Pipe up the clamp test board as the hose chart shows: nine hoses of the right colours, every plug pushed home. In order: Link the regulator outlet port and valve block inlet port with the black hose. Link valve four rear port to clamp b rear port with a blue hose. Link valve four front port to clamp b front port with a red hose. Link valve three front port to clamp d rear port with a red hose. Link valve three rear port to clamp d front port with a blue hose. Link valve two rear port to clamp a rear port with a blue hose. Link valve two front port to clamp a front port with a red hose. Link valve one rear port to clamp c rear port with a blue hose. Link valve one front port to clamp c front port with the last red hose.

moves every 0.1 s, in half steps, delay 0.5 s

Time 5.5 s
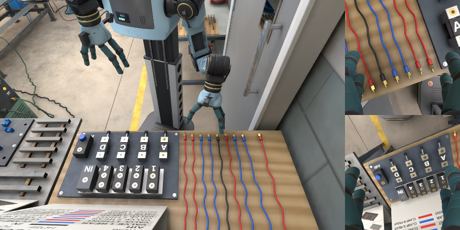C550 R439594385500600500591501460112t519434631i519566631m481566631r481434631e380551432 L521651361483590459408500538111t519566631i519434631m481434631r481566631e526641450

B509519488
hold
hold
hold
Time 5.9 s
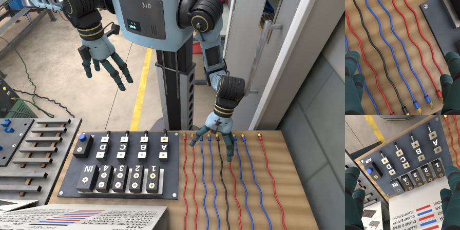C550 R445594367499600501587501451112t519434631i519566631m481566631r481434631e390550421 L524651336479590461412500547111t519566631i519434631m481434631r481566631e538641424

hold
hold
hold
hold
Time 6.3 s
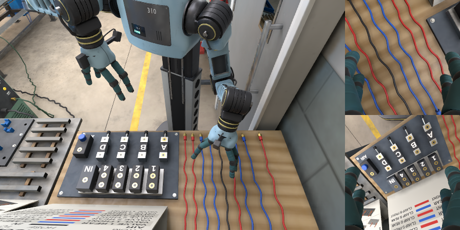C550 R446594360499600501585501447112t519434631i519566631m481566631r481434631e394550416 L524651326477590462414500551111t519566631i519434631m481434631r481566631e542641413

hold
hold
hold
hold
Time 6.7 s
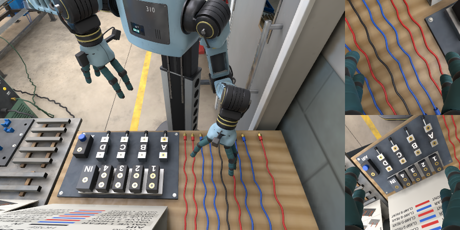C550 R446594361500600501585501447112t519434631i519566631m481566631r481434631e394550416 L524651327478590461414500551111t519566631i519434631m481434631r481566631e542641413

hold
R500502503498502499500
R503508500496506495500
R507522490493514490500e491524496
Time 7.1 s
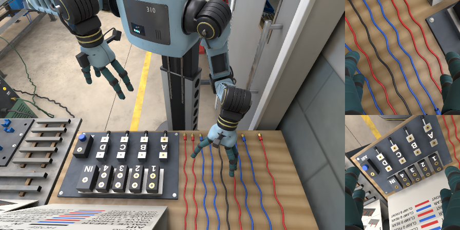C550 R446594361500600501585501447112t519434631i519566631m481566631r481434631e394550416 L524651327478590461414500550111t519566631i519434631m481434631r481566631e542641413

R516538477487526484500e485542494
R526554467482538473500e476566493
R537564458478550462500e468584497
R545570453475562448500e460608504
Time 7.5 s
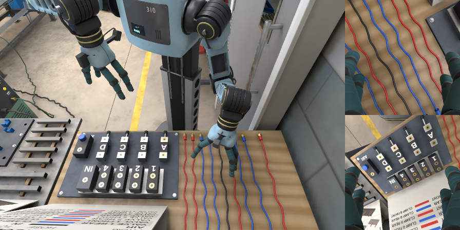C550 R446594361500600500585501447112t519434631i519566631m481566631r481434631e394550416 L524651327478590462414500550111t519566631i519434631m481434631r481566631e542641413

R553570452475572435500e462622512 Le501500498
R560562454478580421500e461638524
R560550457483586407500e469654537
R555532463489588391500e474662555
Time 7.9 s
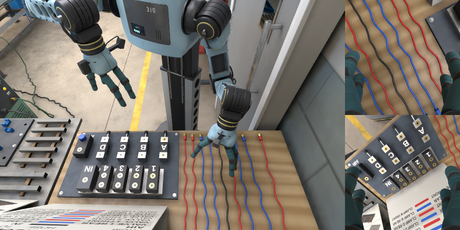C550 R448598358506600495579493439112t519434631i519566631m481566631r481434631e392556415 L524651327478590462414500550111t519566631i519434631m481434631r481566631e542641413

R545512475492588379500e481664575
R529492491496582370500e490662594
R502488504497576373500e501652609
R475512507494568398500e510632610
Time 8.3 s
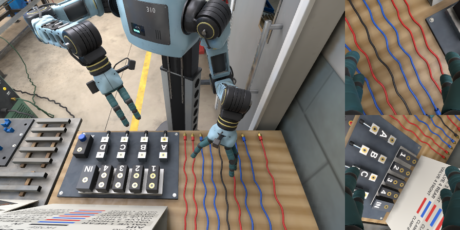C550 R458612348533590472538460417112t519434631i519566631m481566631r481434631e386575416 L524651327478590462414500551111t519566631i519434631m481434631r481566631e542641413

R459540510492558428500e518606603
R457558516490548451500e522584594
R465560525488538465500e524570588
R477554535489528470500e524558583
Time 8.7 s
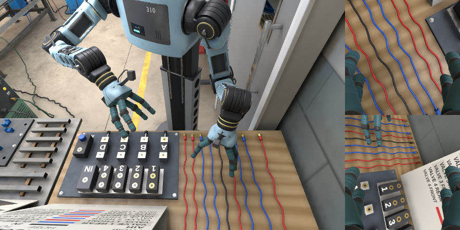C550 R468614341561555443463456418112t519434631i519566631m481566631r481434631e383602426 L524651327477590462414500551111t519566631i519434631m481434631r481566631e542641413

R489546546490520476500e525548579
R499538550491514479500e525538572
R504532550491510481500e522530562
R509526543493506485500e519522553
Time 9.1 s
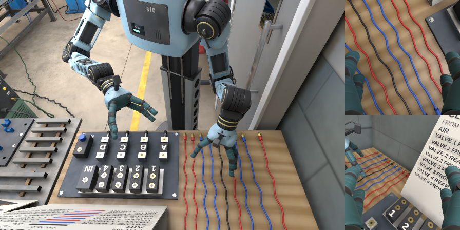C550 R462618342555523420421484441112t519434631i519566631m481566631r481434631e385622444 L524651327478590462414500551111t519566631i519434631m481434631r481566631e542641413

R511522537495502489500e514516542
R509514529497500493500e511510530
R506508519e506506519
R503502510500500497500e503504510
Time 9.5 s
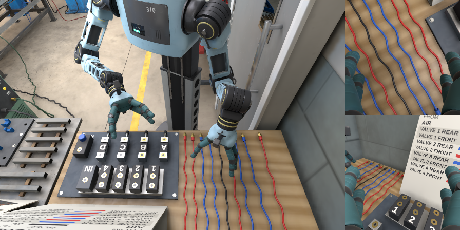C550 R459626348546511412412494454112t519434631i519566631m481566631r481434631e388630457 L524651327478590462414500551111t519566631i519434631m481434631r481566631e542641413

Re500502503
hold
hold
hold
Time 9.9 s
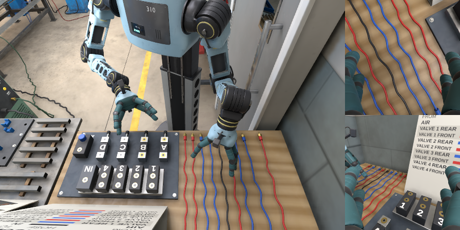C550 R461630354544504410410499456112t519434631i519566631m481566631r481434631e391633465 L524651327478590462414500550111t519566631i519434631m481434631r481566631e542641413

hold
R499498504
hold
hold
hold
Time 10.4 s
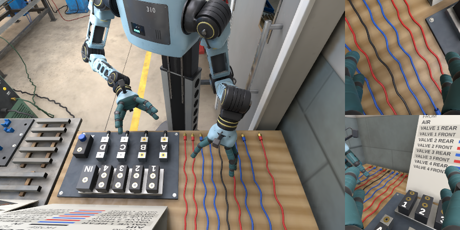C550 R461630355544504410410500456112t519434631i519566631m481566631r481434631e392634466 L524651327478590462414500550111t519566631i519434631m481434631r481566631e542641413

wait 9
R502502501t500508500i500492500m500492500r500508500 L514506508506494499500t500492500i500508500m500508500r500492500
R506506499t500512500i500488500m500488500r500512500 L531514512510488497500t500488500i500512500m500512500r500488500
R509516494497500500500t500511500i500489500m500489500r500511500 L556522508512482496500t500489500i500512500m500512500r500489500
R512524489t500511500i500489500m500489500r500511500 L574526506512474496500t500489500i500511500m500511500r500489500
R512540484t500511500i500489500m500489500r500511500 L575528526513466495500t500489500i500511500m500511500r500489500
R513550482t500511500i500489500m500489500r500511500 L561532555519460491500t500489495i500511496m500511496r500489497
R509554484t500511500i500489500m500489500r500511500 L533536589525460488500t500489488i500511491m500511491r500489491
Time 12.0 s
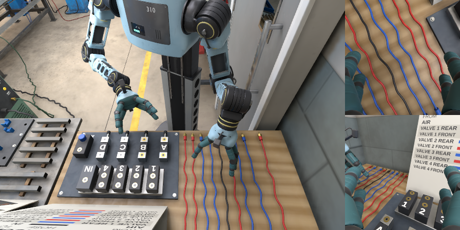C550 R461631355544504410410500456108t519438631i519562632m481562632r481438631e392634466 L525651327478590463413500549107t519561631i519438631m481438631r481562632e542641413

R504548488t500502500i500496500m500496500r500504500 L508538611532464489500t500484482i500515484m500515484r500486485
R501544491t500513498i500480498m500481498r500520498 L489544620536468491500t500486485i500515484m500515484r500485483
R499540492t500502500i500497500m500497500r500503500 L481550617537472492500t500489490i500512487m500512487r500488487
R499540492500502500500t500515498i500479497m500479497r500521497 L481558604533478494500t500491494i500509491m500509491r500491490
